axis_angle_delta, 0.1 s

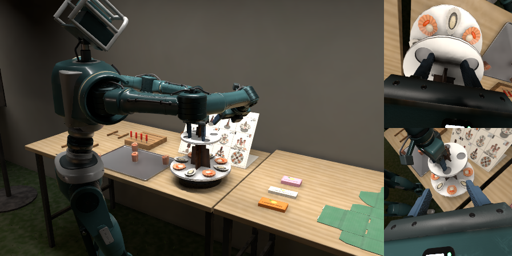R 521 -200 1110, 0 76 -65, 100 0 0, 75. L 485 -20 982, 6 4 -100, -61 79 0, 58. Base. Camera -198 -1380 1543, 41 85 -32, 90 -44 0

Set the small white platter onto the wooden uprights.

right position: 0.0 0.0 0.0
left position: 0.1 0.1 -0.7; rotation: 0.60 -0.80 0.02 0.4; gripper: 4.8
base: 0.0 0.0 0.0
